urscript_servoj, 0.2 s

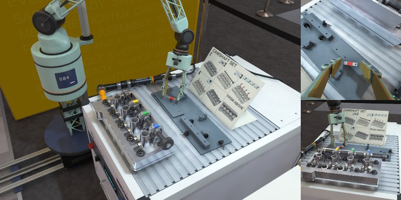R joints -50 51 104 147 -36 -43, 589 492 67, 18 -29 -94, -85 -52 0, 82. Torso joints 143. Camera 1572 -217 995, -67 39 -63, 50 87 0
servoj([-0.8696, 0.8939, 1.8128, 2.5600, -0.6339, -0.7457])
rq_move(136)
set_torso([0.143])

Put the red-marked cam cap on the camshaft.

servoj([-0.8668, 0.9098, 1.8158, 2.5415, -0.6144, -0.7282])
